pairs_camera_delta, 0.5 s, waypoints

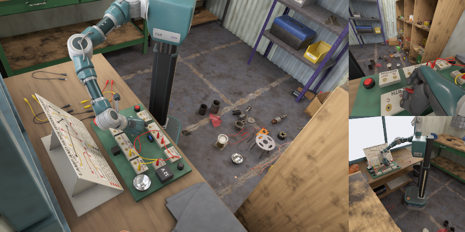R -180 44 1227, -10 17 98, 99 12 8, 8, tips 17 31 107, 18 63 107, 6 44 74, -10 40 67, -21 39 60. Base. Camera 1791, 14 -66 -74

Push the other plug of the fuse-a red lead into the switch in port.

position x=+0 y=+5 z=-2 rotation rx=-0.6 ry=+3.5 rz=+4.2 grip=+1 thumb thumb_x=+0 thumb_y=+0 thumb_z=-1 index index_x=+0 index_y=+0 index_z=+0 middle middle_x=+0 middle_y=+0 middle_z=+0 ring ring_x=+0 ring_y=+0 ring_z=-1 little little_x=+0 little_y=+0 little_z=+0
